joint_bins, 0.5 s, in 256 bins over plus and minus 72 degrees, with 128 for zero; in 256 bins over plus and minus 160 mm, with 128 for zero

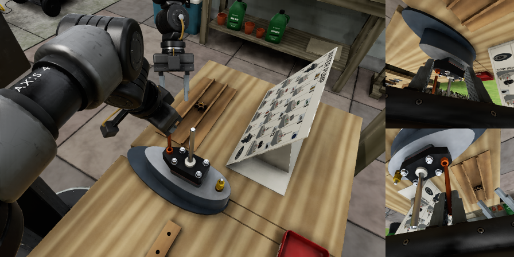R joints 92 -13 -95 89 -63 -12 123, 449 200 1034, 17 40 -90, -92 39 0, 8. L joints 64 83 -85 124 -40 5 61, 403 345 980, 27 -57 -78, 91 42 0, 54. Torso joints 816. Base. Camera 602 -128 1468, -18 61 -77, 94 34 5

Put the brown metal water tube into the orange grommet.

127 128 127 128 129 127 127 0 126 128 131 128 127 128 128 126 127 128 128 128
